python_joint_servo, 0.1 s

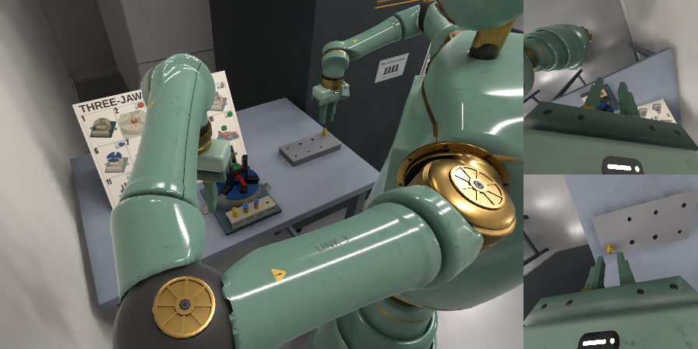R joints 111 79 -127 121 -122 83 -127, 358 -381 93, 0 0 -100, 57 82 0, 23. L joints 109 59 -90 118 144 -121 28, 400 262 277, -1 0 -100, 96 28 -1, 28. Torso joints 368. Base. Camera 136 562 685, 33 -67 -67, -90 -44 0
right.servo_j([1.936, 1.373, -2.208, 2.109, -2.134, 1.450, -2.211])
right.gripper.move(0.023)
left.servo_j([1.910, 1.033, -1.564, 2.065, 2.516, -2.109, 0.482])
left.gripper.move(0.028)
torso.move(0.368)
base.move(0.000, 0.000, 0.000)

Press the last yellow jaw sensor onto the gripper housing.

right.servo_j([1.925, 1.373, -2.212, 2.107, -2.142, 1.435, -2.203])
left.servo_j([1.910, 1.033, -1.564, 2.065, 2.516, -2.110, 0.483])
